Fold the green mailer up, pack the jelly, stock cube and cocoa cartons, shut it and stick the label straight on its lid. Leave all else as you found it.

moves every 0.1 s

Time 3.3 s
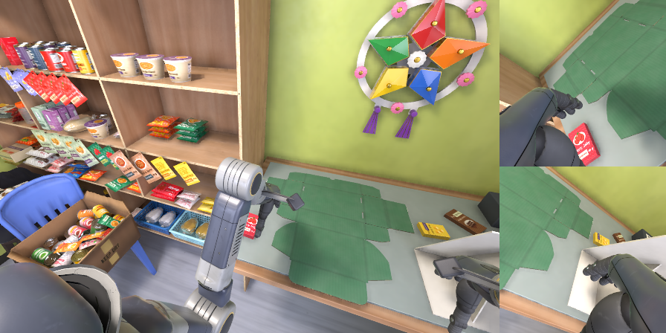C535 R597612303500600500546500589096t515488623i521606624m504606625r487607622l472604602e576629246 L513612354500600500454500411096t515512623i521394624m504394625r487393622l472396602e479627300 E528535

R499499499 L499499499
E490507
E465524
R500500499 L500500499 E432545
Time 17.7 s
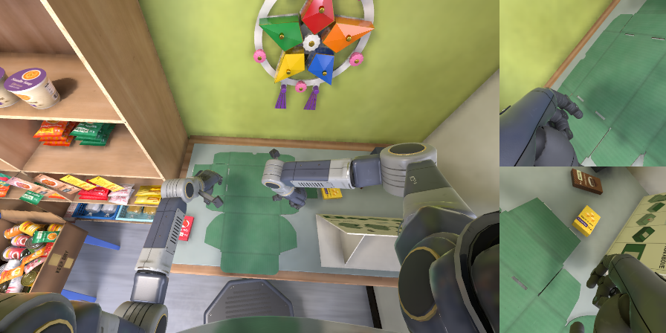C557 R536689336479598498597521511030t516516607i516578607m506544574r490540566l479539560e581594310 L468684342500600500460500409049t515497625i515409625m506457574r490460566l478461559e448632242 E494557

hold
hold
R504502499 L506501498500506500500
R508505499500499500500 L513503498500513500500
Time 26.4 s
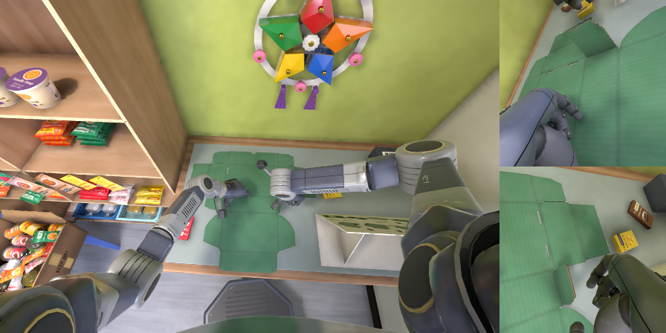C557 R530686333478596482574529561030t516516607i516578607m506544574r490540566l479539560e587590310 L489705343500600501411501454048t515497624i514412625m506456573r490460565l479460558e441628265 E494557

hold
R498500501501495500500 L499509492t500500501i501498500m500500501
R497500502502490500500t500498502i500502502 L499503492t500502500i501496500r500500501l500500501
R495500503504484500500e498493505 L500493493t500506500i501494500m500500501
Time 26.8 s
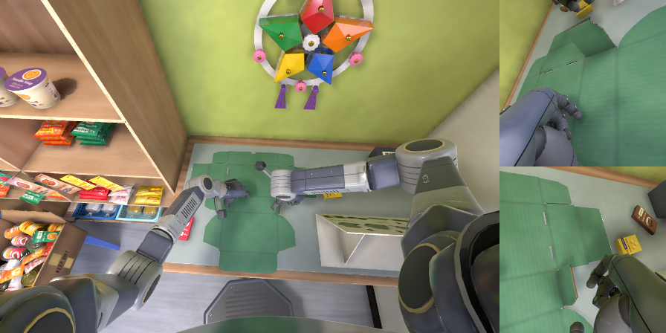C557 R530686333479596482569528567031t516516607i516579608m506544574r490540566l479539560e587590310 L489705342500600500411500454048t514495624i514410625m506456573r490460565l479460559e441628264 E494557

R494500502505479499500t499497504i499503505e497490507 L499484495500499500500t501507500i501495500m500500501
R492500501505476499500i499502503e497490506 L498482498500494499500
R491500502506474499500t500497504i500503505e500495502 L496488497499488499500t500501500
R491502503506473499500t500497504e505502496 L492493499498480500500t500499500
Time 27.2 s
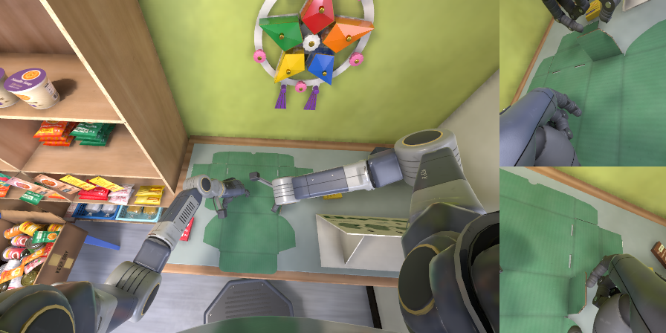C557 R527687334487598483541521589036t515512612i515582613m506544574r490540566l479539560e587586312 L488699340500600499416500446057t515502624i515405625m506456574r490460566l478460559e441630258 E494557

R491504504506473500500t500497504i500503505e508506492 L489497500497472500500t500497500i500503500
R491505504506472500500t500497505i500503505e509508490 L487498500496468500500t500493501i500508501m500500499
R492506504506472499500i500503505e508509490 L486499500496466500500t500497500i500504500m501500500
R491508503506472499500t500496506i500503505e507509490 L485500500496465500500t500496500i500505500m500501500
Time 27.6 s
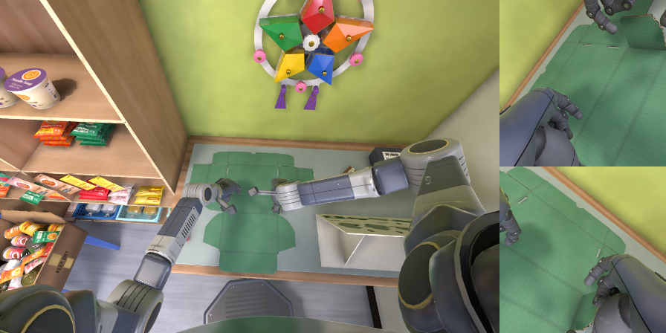C557 R523689336494599487500513599043t515508618i515587620m506544574r490540566l479539560e590589308 L483698340502600494449496414049t515497625i515411626m506456574r490460566l478460559e443631249 E494557

R491510503506472500500e505507493 L485500500497465499500t501487500i501513500m500500498r500499498l501500498
R491513503506473500500t500498505i500502504e503508493 L485500500497465499500t500499498i500502495m499500500r500500501l500501500
R492515503506473500500t500499503e500510493 L485501499496466500500t500499493i500500492m500500501r500500501
R493516502506476500500t502498502e497508497 L484501500496466500500t500502492l500500501
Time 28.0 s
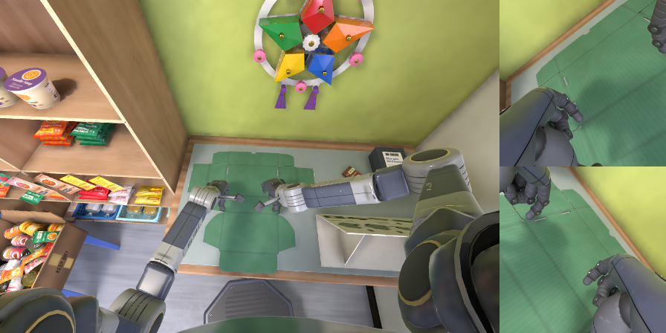C557 R520694339499600495458504591048t515504624i515591625m506544574r490540566l479539560e591593305 L476699340507599491499491400040t515492622i515417621m506457574r490460566l478461559e445632246 E494557

R495516502505481500500e495507499 L484503500496465500500t500499493i500501492
R496515501503489500500t499499500e494510497 L484503500496465500500t500496495i500502499
R497515500e494514494 L484503500497465500500t500491498i501508499m500500498r500500498l500500499
R498514499501503500500 L485504499497465500500t499498496i500503495m500499500r500500499l501500500
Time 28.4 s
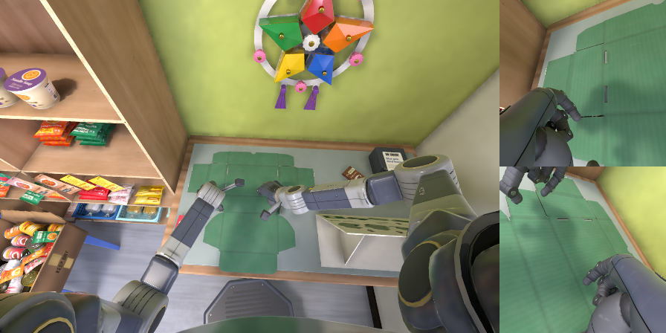C557 R518701339500600499442501582049t515503625i515590626m506544574r490540566l479539560e589597303 L469700341513599491550485414034t515487615i515419616m506457574r490460566l479461559e446631250 E494557

R500513499501506499500 L485504499496465499500t500498499i500501499
R500512499500505500500 L485505499496465499500t501493498i501506499m500500498r500500499l500500499
R500511499500503500500 L486506499496466500500t501498495i500500496m500501500r500500501l500500501
R501511499i500501500 L488505499496470500500t500495499i500506497m500500499r500500499l500500499
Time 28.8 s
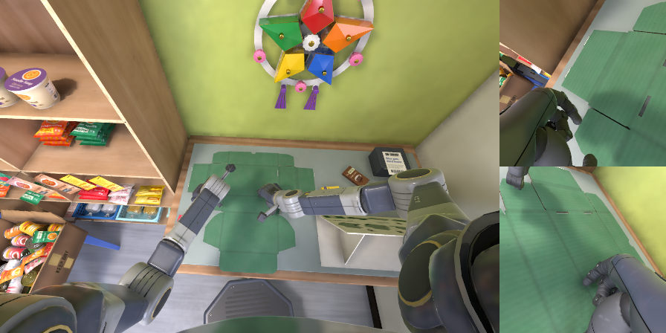C557 R518706340500600500448500585049t514502624i515589626m506544574r490540566l479539560e588602301 L463702341518598493586481452026t516481611i516425612m506456573r490460565l479461559e447630260 E494557

R501515499500501499500t501501500i500502500 L490506500497475500500t500505498i500496496m500500502r500500501l500500501
L494508501498483500500t500499500i500501500m500500501l501500500
Rt503502501i501504500 L497511501499491500500t500492497i501507497m500500498r500499498l500500498
Rt504503501 L500514501t500501500i500500499m500499500r500500501l500500501
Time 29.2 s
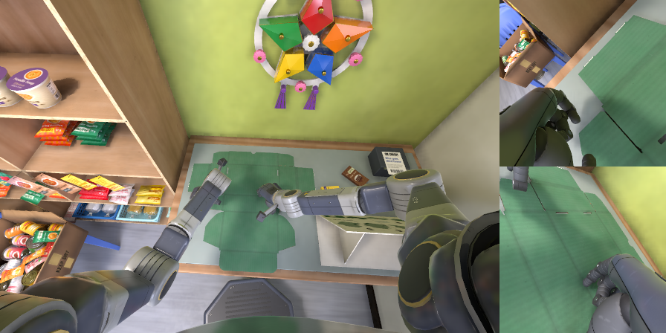C557 R517706341500600501448499585050t513501624i514588625m506544574r490540566l479539560e587603302 L460706342520598496595480478024t516480609i516427609m506457573r490460565l479461559e450628268 E494557

L502514501t500504497i500495498m500500501r500500501l500500501
Ri501505500 L502509501t500506498
Rt504504501
R502515498i501506500 L504501501
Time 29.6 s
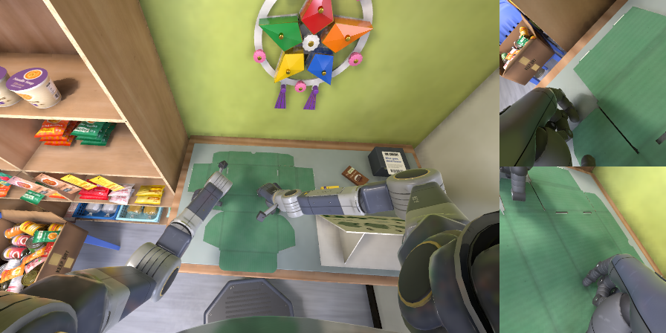C557 R517706341500600500448500585050t513502624i515589625m506544574r490540566l479539560e587602302 L461709342520598496596480478029t516484607i516423606m506456574r490460566l479461560e450627269 E494557

Rt505504501 L507501501i499498501
Ri501506500 L509501501i499499501
L510501501
L510502501i500500501
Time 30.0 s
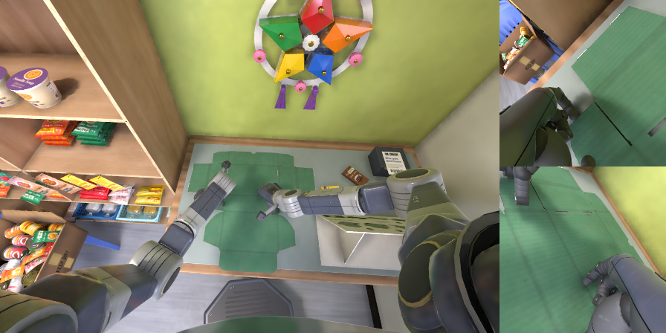C557 R518706341500600501448500585049t514502624i515589626m506544574r490540566l479539560e587602302 L464709342519598496596481478032t516484607i515418607m506456574r490460566l479461560e451627270 E494557

Rt506504500i501507499 L510502500i500503501
L509503500i501506501
L507503501499501498500i501510501
Rt506505501 L505501501498501495500i501512501
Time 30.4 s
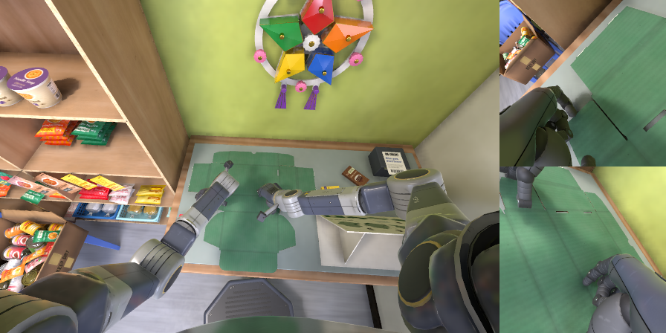C557 R518706341501600501448500585050t514502624i515590625m506544574r490540566l479539560e588602302 L466708342519598496596481479035t516484607i515413608m506456574r490460566l479461560e452626271 E494557

R501515499499501500500i501507500 L505498501497501492500i502514500
Rt507505501 L505493501495501489500i502516499
Ri501508500 L505488501494502486500i502518498e491500499
L507484502491504487500i503520497e493498505
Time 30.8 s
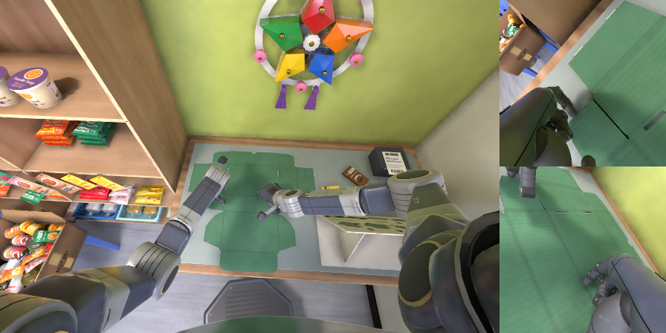C557 R518706341500600501448499585050t514502624i515589625m506544574r490540566l479539560e588603301 L466705342532594490592466480035t516484607i514412609m506456574r490460566l479461560e450627269 E494557

Rt507506501 L510482501489506489500i503521496e498496511
Ri501509499 L515481500490508489500i503522495
Rt508506502 L519483499493509489500i504523494
Rt508507502i500510499 L520490498494511488500i503522495
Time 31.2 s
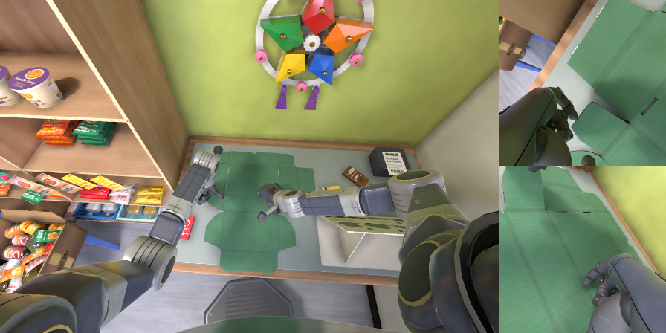C557 R519706342501600501448499586050t514502624i515589626m506544574r490540566l479539560e588603302 L468695341543587475585452477029t516484607i517424604m506456574r490460566l479461560e449626273 E494557

L519497497495513487500i502514499
Rt509506501 L514499497495514489500i500502502
Rt504504500i500498500 L512499497496515491500i499496503
Rt501510500i500488500m500500497r500500498l500501498 L514497497500514496500i498493504
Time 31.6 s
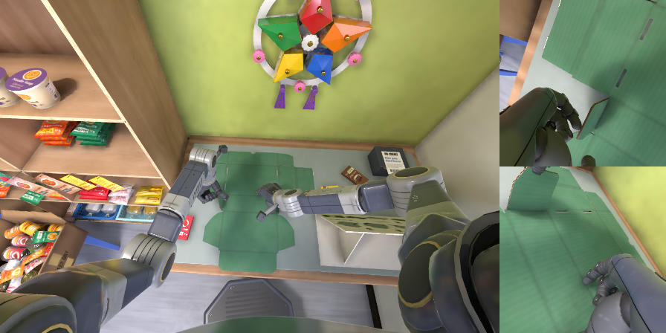C557 R517705341500600500448500585048t515504625i516591626m506544574r490540566l479539560e587602302 L474693339549578460570438465023t516484607i518436603m506457574r490460566l479461560e448625274 E494557

Rt502519499i501479499r500500497l501500497 L519498495505513501500i498491505
Rt502520500i501481500m500500497r500500497l501500497 L522502495509511506500i498490504
Rt502517500i501487500m500500497r500500497l501501497 L522505496511509509500i498492502
Rt502513501i501491501m500500497r500500497l501500498 L522509496512509509500i499493501
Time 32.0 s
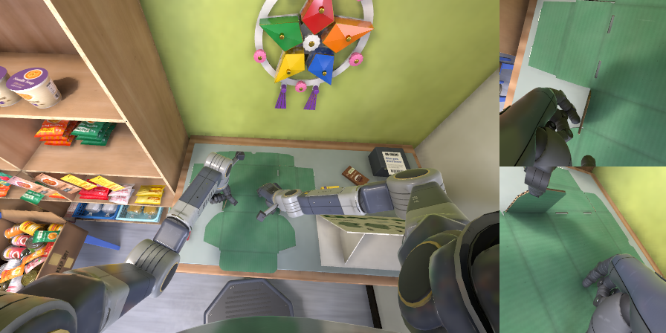C557 R518706341500600500448500586049t513502624i514587625m506544570r490540562l479539556e587602302 L483694336536585462567448447029t516484607i516424608m506457574r490460566l479461560e450627270 E494557

Rt502510501i501494501m500500497r500500497l500500498 L520512497512509508500
Rt502507501i501496501m500500497r500500497l500500498 L518515497511510507500i500497500
Rt502505500i501498500m500500497r500501498 L515517497510512506500
Rt502504500i501499500m500500499r499502500l500501500 L511518498508511503500
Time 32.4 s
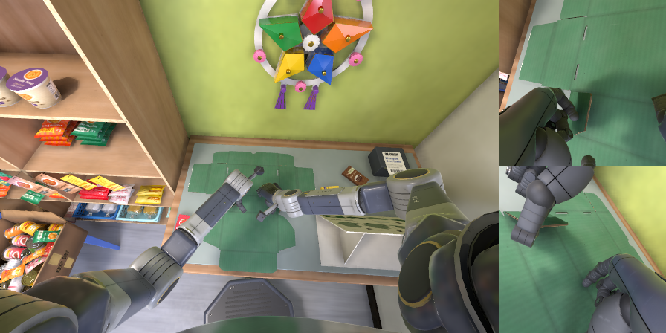C557 R517706341500600500448500586049t513502624i514588625m506544566r490540559l479540554e587602302 L490700335520594473562467429031t516484607i516420608m506457574r490460566l479461560e451628266 E494557

Rt502503500i501500500m500500502r499501501l500500501 L508517498506509501500i500501499
Rm500500503r500500502l500500502 L505516498504508500500
Rt502503501i500501501m500500503r500499503l500499502 L503514499502506500500
Rt502502501m500500503l501500502 L501508500501503500500i500501500
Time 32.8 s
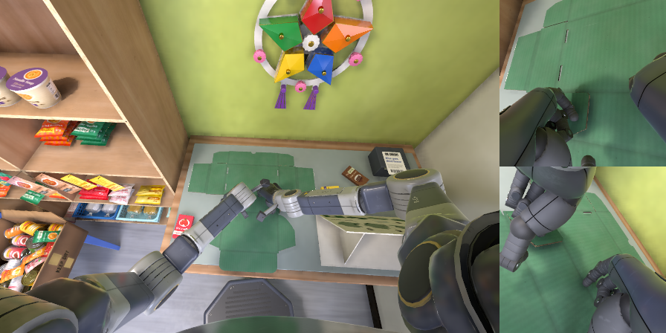C557 R517706341500600500448500586049t513502624i515588625m506544569r490541561l478540555e587603302 L492706335516596478553473420030t516484607i516422606m506457574r490460566l479461560e451629264 E494557

Rr500500502l501500502
Rm500500502r500500502 Li500500502
Rl500500501
Ri501502500m500500502l500500501 Li499500503
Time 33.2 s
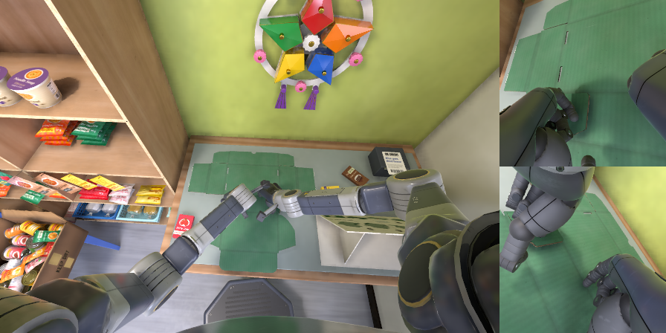C557 R517706341500600501448500586049t512502624i514588626m506544572r490540564l479540558e587603302 L492706335516597479552474419030t516484607i516422606m506457574r490460566l479461560e451629264 E494557

Rr500500501 L501504500
L500498500498499499500i499499503
L498491500498497500500
L491482502498494501500
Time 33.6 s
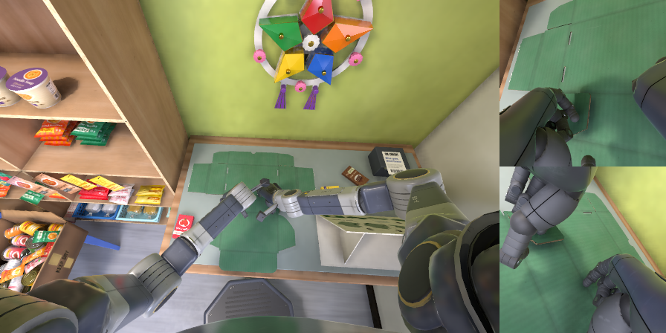C557 R517706341500600500448500586049t513502624i514588625m506544573r490540565l479540558e587602302 L491703334516596479555473421030t516484607i516421609m506457574r490460566l479461560e451629263 E494557

L484476504499492501500
L476477504498491499500
L471481504497490498500i500500499
L473482503498493499500
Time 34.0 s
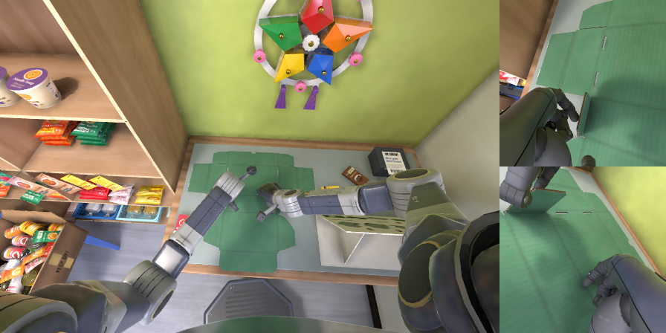C557 R517706341500600500448500586049t513502624i514588625m506544573r490540565l479540558e587602302 L481693336521596479565470430030t516484607i516421609m506457574r490460566l479461560e449630260 E494557

L479482503499496500500
L488483502i500500499
L495485502
L498491502
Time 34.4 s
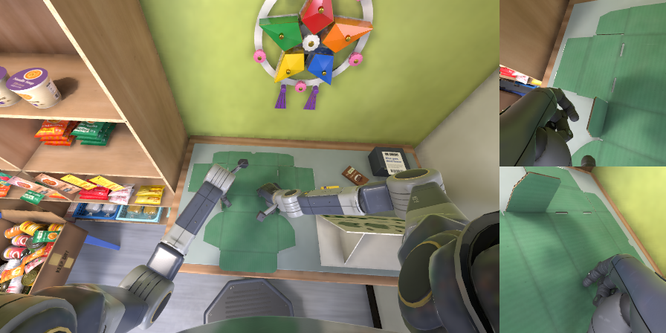C557 R517706341500600500448500586049t513502624i514588625m506544573r490540565l479540558e587602302 L476686336521595479567470432030t516484607i516421607m506457574r490460566l479461560e448630258 E494557

hold
hold
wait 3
L500502502
L500502503
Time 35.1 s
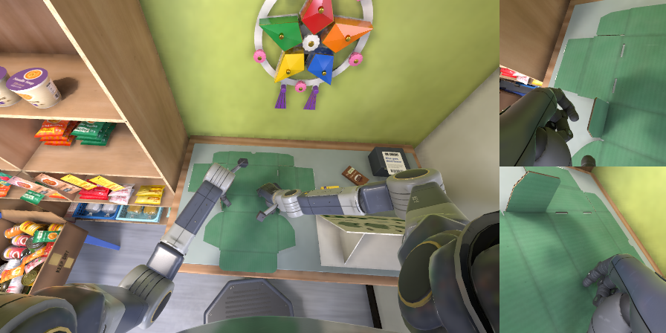C557 R517706341500600500448500586049t513502624i514588625m506544573r490540565l479540558e587602302 L476686336521595479567470431030t516484607i516421607m506457574r490460566l479461560e448630258 E494557

hold
hold
hold
R502510499t502501500l500500501
R502505499t502500500i500503500m500500501r500500501
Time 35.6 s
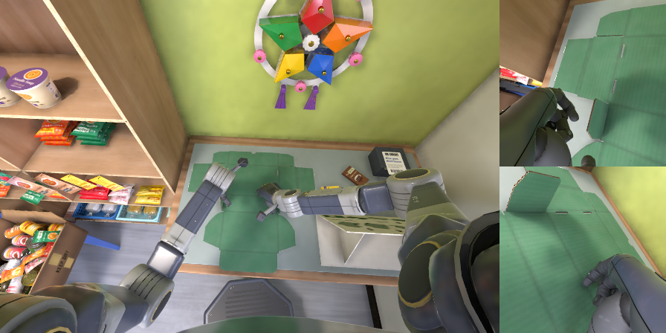C557 R517706341500600500448500586048t513503624i515589625m506544573r490540565l479540558e587602302 L476686337521595479567470432030t516484607i516421607m506457574r490460566l479461560e448630258 E494557

R502498499500497500500t502496500i500506500
R502491499500494500500r500500501l500499501
R500485499500493500500t501496500i501505500 L500500498
R499484497500493500500i500502500e502479514
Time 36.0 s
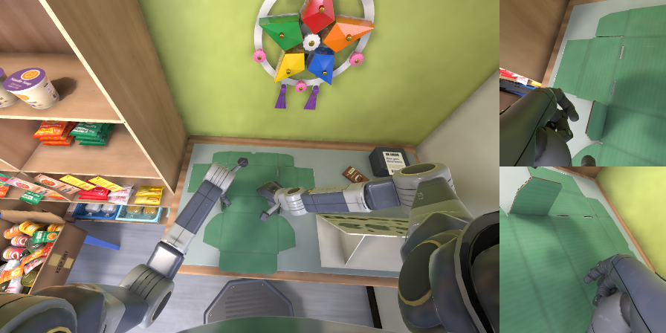C557 R518702339500600500442500582055t515499624i515595625m506544574r490540566l478539560e589598302 L476686335521595479567470432030t516484607i516421607m506457574r490460566l479461560e447630256 E494557

R500490497i500501500e499486511
Re499495504
hold
R499500500500499500500
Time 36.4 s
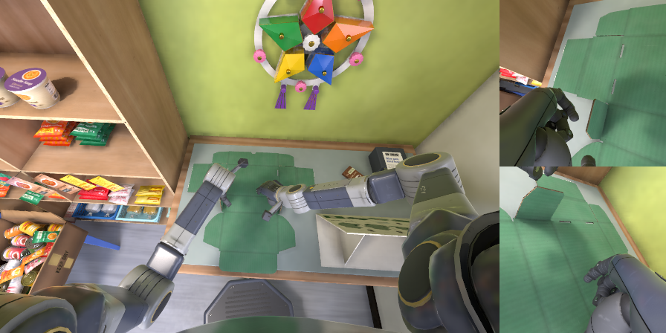C557 R518700339500600500439500579057t515498624i515596625m506544574r490540566l478539560e590595305 L476686336521595479567470432030t516484607i516421607m506457574r490460566l479461560e447630257 E494557

hold
hold
hold
hold
R500499498
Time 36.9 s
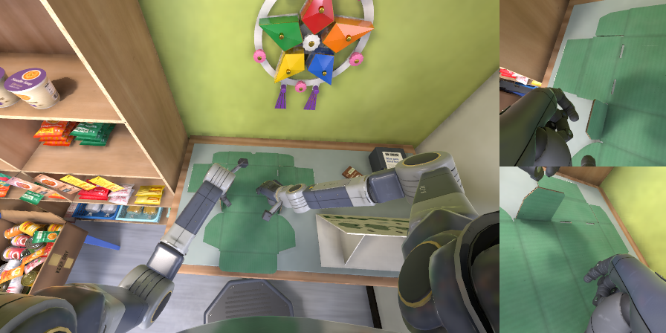C557 R518700339500600500439500579057t515498624i515596625m506544574r490540566l478539560e589595305 L476686336521595479567470432030t516484607i516421607m506457574r490460566l479461560e447630257 E494557

hold
hold
hold
R498500499 L499500499
R496500498 L496500498500499500500 B500499498
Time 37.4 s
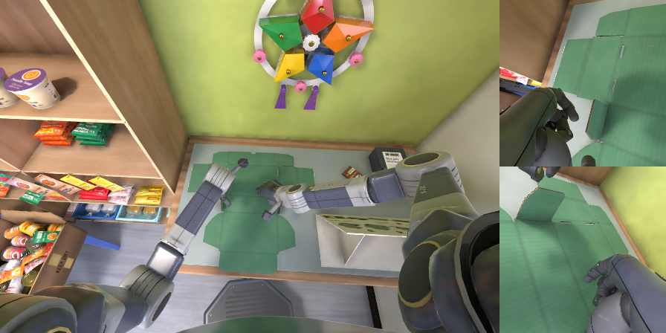C557 R517700339500600500439500579057t515498624i515596625m506544574r490540566l478539560e589595305 L475686336521595479567470432030t516484607i516421607m506457574r490460566l479461560e447630257 E494557

R493500497500499500500 L493500496 B501497495
R491499497 L491499495500499500500 B502496493
R489500497500498500500 L489500494500498500500 B503495491
R486500497 L486500493500497500500 B503494489
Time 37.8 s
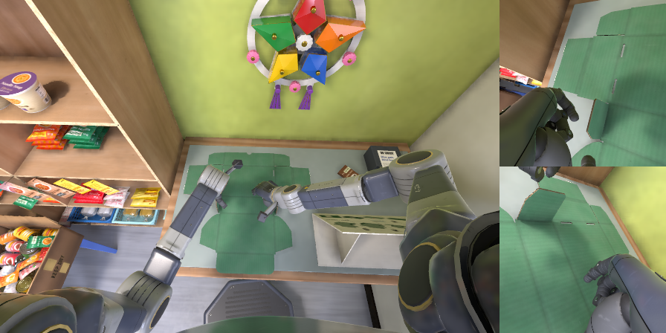C557 R513700338500600500437500577057t515498624i515596625m506544574r490540566l478539560e586595306 L471686334522595479568470434030t516484607i516421607m506457574r490460566l479461560e446631253 E494557

R483500496500498500500 L483500492500497500500 B503492487
R481500495500497500500 L481500490500497500500 B504491485
R479499494500496500500 L479500489500497500500 B505490483
R477499493500496500500 L478500488500497500500 B505490481
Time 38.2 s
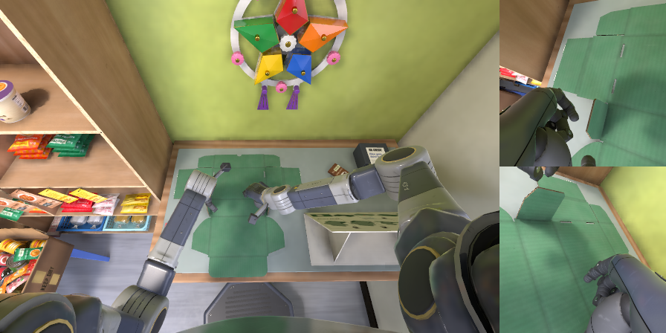C557 R504699337500600500433500574057t515498624i515596625m506544574r490540566l478539560e580596309 L462686330523595480571470437030t516484607i516421607m506457574r490460566l479461560e446632247 E494557

R475500492500496500500 L476500487500496500500 B505489480
R473500491500496500500 L474499486500496501500 B505488479
R473499491501496500500e477502507 L474499485500496501500 B506487478
R473499490501496500500 L474500484500496500500 B506487478
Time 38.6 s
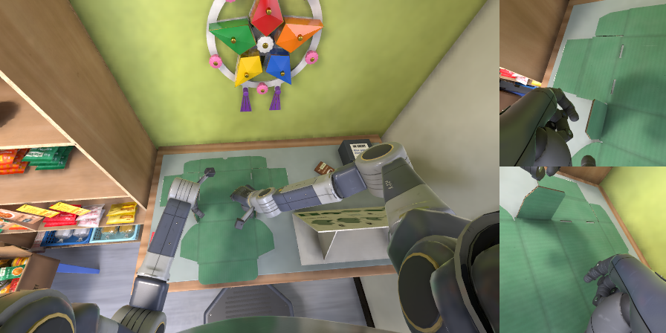C557 R493700333500600500429500570057t515498624i515596625m506544574r490540566l478539560e571597312 L451686324524595482575470441030t516484607i516421607m506457574r490460566l479461560e446632239 E494557

R472499490500496501500 L474500483500496500500 B506487477
R472500490500496500500 L474500483500496500500 B506487477
R472500489500495500500 L473500482500495500500 B506487477
R472499488500495500500e475500503 L474500482500495500500 B506487477
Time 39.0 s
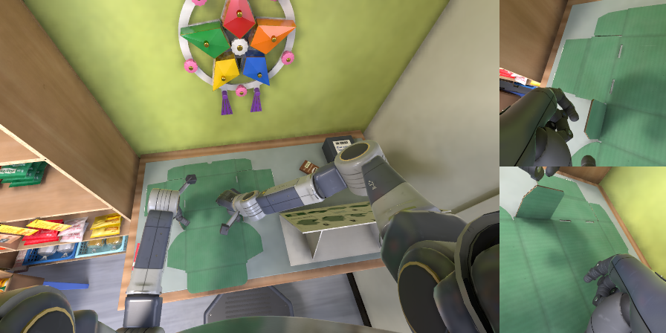C557 R480700329500600500424501565057t515498624i515596625m506544574r490540566l478539560e560598314 L439686316525595484579470447030t516484607i516421607m506457574r490460566l479461560e448631231 E494557

R473499488500496500500e475500503 L475500482500496501500 B506487477
R475499488500496501500e476501501 L477500482500496501500 B505488478
R477500488500496501500e478501500 L478499483500496500500 B505488480
R478499488501497500500 L480499484501496500500 B505489481
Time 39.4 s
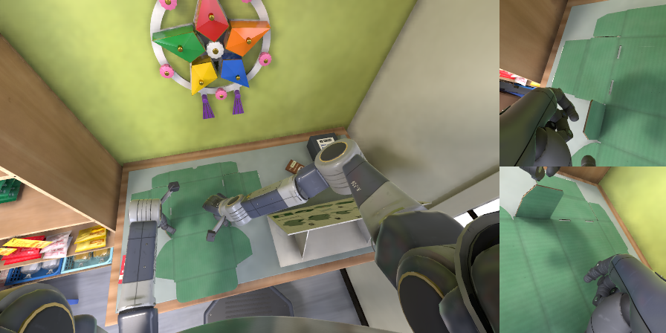C557 R469700324500600500420500560057t515498624i515596625m506544574r490540566l478539560e550598314 L429686309526595485582470452030t516484607i516421607m506457574r490460566l479461560e451630226 E494557

R479499489501497500500 L482500484500497500500 B505490482
R481500490500497500500 L483499485500497500500 B504491484
R484500491500497500500 L485500487500497500500 B504492486
R486499492500497500500 L487500488500498500500 B503493487
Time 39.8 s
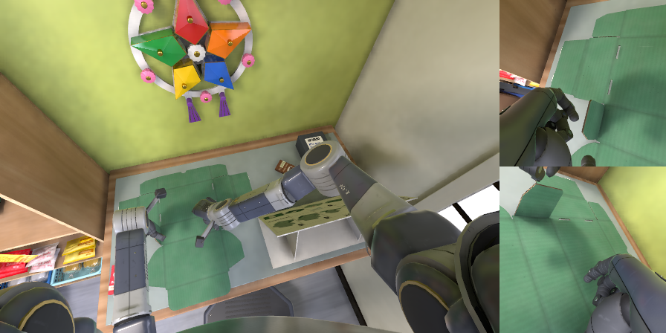C557 R461700320500600500418500557057t515498624i515596625m506544574r490540566l478539560e543598313 L422686304527595487584470455030t516484607i516421607m506457574r490460566l479461560e454630223 E494557

R489499493 L489500490500498500500 B503494489
R491499494500499501500 L492500492 B502495492
R494500495 L494499494500499501500 B502496494
R497500497500499500500 L497499496 B501498496
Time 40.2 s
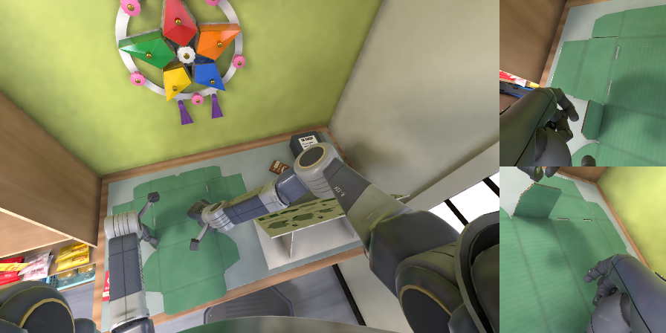C557 R457700318500600500417500555057t515498624i515596625m506544574r490540566l478539560e540599312 L418686301527596487585470457030t516484607i516421607m506457574r490460566l479461560e455629222 E494557

R499499498e495496501
Re497497501
L500500498
hold
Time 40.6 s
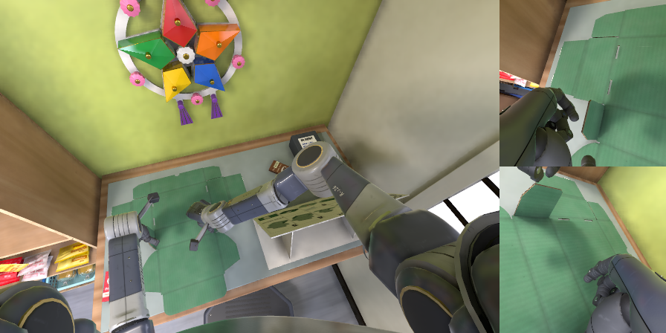C557 R457700318500600500416500555057t515498624i515596625m506544574r490540566l478539560e539598313 L418686300526596487585470457030t516484607i516421607m506457574r490460566l479461560e456629222 E494557

hold
hold
hold
L501499499
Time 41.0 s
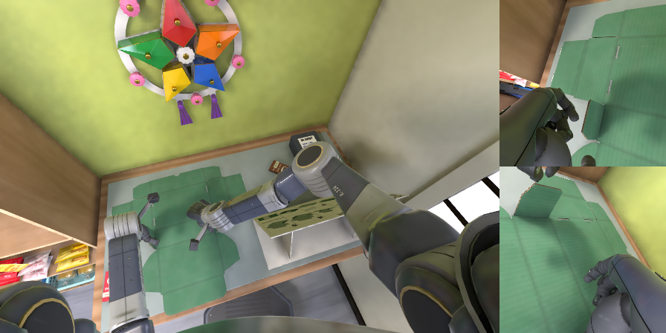C557 R457700318500600500416500555057t515498624i515596625m506544574r490540566l478539560e539598313 L418686300526596487585471457030t516484607i516421607m506457574r490460566l479461560e456629221 E494557

Re501501503 Le500506501
Re502503505 Le500510501
R501498499e503503506 Le499512501
Re503503506 L501498499e499513502
